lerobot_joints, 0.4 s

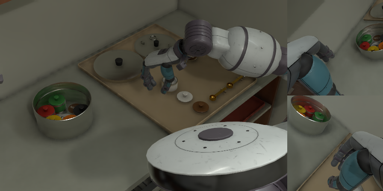R joints -10 78 66 133 77 -78 33, 540 -462 125, 1 0 -100, 100 0 1, 26, tips 21 34 153, 30 81 154, 5 81 154. L joints 117 24 -46 92 71 -95 13, 806 6 264, 0 0 -100, -71 70 0, 119, tips 21 14 152, 30 -130 154, 6 -130 154. Torso joints 282. Base. Camera 23 497 1047, 38 -64 -66, -86 -51 0
{"right_j1.pos": -10.3, "right_j2.pos": 78.0, "right_j3.pos": 66.4, "right_j4.pos": 133.1, "right_j5.pos": 76.8, "right_j6.pos": -78.1, "right_j7.pos": 32.8, "right_grip.pos": 22, "right_thumb_x.pos": 21.1, "right_thumb_y.pos": 34.4, "right_thumb_z.pos": 153.2, "right_index_x.pos": 30.0, "right_index_y.pos": 81.2, "right_index_z.pos": 154.3, "right_middle_x.pos": 5.3, "right_middle_y.pos": 81.3, "right_middle_z.pos": 154.3, "left_j1.pos": 117.3, "left_j2.pos": 24.1, "left_j3.pos": -46.0, "left_j4.pos": 91.9, "left_j5.pos": 71.1, "left_j6.pos": -94.5, "left_j7.pos": 12.5, "left_grip.pos": 100, "left_thumb_x.pos": 21.4, "left_thumb_y.pos": 13.5, "left_thumb_z.pos": 151.9, "left_index_x.pos": 29.9, "left_index_y.pos": -129.6, "left_index_z.pos": 153.6, "left_middle_x.pos": 5.8, "left_middle_y.pos": -130.1, "left_middle_z.pos": 154.5, "t1.pos": 281.7, "forward.pos": 0.0, "left.pos": 0.0, "turn_left.pos": 0.0}

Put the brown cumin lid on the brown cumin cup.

{"right_j1.pos": -8.2, "right_j2.pos": 65.4, "right_j3.pos": 71.3, "right_j4.pos": 131.6, "right_j5.pos": 86.7, "right_j6.pos": -82.9, "right_j7.pos": 8.4, "right_grip.pos": 22, "right_thumb_x.pos": 21.3, "right_thumb_y.pos": 34.4, "right_thumb_z.pos": 153.1, "right_index_x.pos": 29.9, "right_index_y.pos": 80.7, "right_index_z.pos": 154.3, "right_middle_x.pos": 5.4, "right_middle_y.pos": 81.4, "right_middle_z.pos": 154.3, "left_j1.pos": 117.4, "left_j2.pos": 24.1, "left_j3.pos": -46.0, "left_j4.pos": 91.9, "left_j5.pos": 71.1, "left_j6.pos": -94.6, "left_j7.pos": 12.5, "left_grip.pos": 100, "left_thumb_x.pos": 21.4, "left_thumb_y.pos": 13.5, "left_thumb_z.pos": 151.9, "left_index_x.pos": 29.9, "left_index_y.pos": -129.6, "left_index_z.pos": 153.6, "left_middle_x.pos": 5.8, "left_middle_y.pos": -130.1, "left_middle_z.pos": 154.5, "t1.pos": 281.6, "forward.pos": 0.0, "left.pos": -0.2, "turn_left.pos": 0.0}
